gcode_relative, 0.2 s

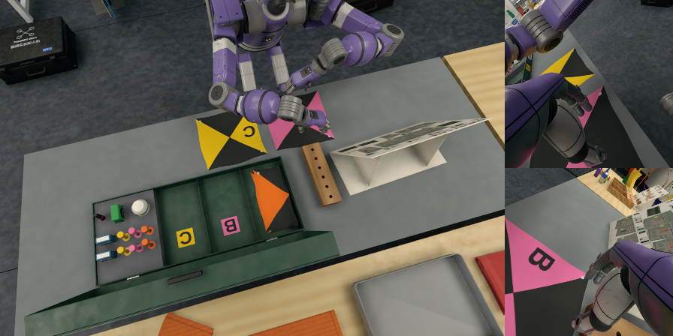R 571 16 88, 0 3 -100, 5 100 3, 59, tips 15 10 124, 21 84 125, 4 84 125, -13 85 122. L 383 25 85, 0 1 -100, 4 100 1, 59, tips 15 -10 124, 21 -84 125, 4 -84 125, -12 -85 122. Base. Camera 1042 -327 1022, -37 8 -93, 26 96 -2

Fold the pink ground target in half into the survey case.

T1 G91 G1 X-4.2 Y-8.7 Z-25.7 A-0.7 B0.0 C-0.9 S59.3
T2 G91 G1 X-2.8 Y-7.0 Z-25.0 A-0.7 B0.0 C-1.0 S60.0
